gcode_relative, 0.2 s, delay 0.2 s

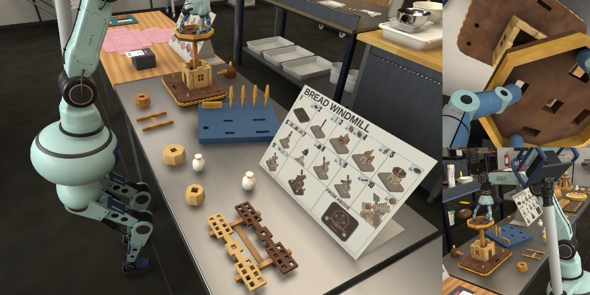R 455 165 280, -5 13 -99, -18 97 14, 85, tips 0 -3 144, 62 37 149, -66 38 149. Base. Camera 229 -1127 690, 19 77 -61, 97 -24 0

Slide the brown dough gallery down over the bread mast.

G91 G1 X0.0 Y0.1 Z-6.2 A0.0 B0.0 C0.0 S108.9
